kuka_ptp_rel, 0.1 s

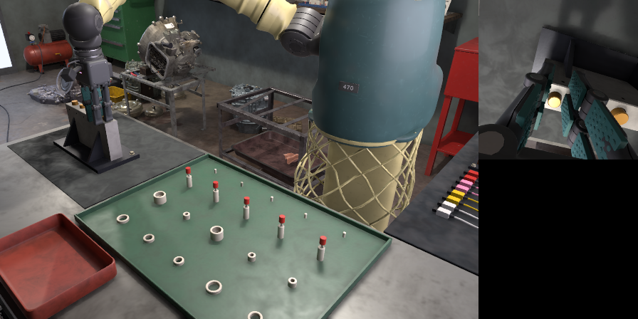R joints 143 53 25 98 118 71 -148, 729 -484 141, 0 0 -100, -16 -99 0, 20. Torso joints 582. Camera 1323 344 522, -74 -48 -48, -55 84 0

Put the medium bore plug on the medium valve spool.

GRIP(28.5)
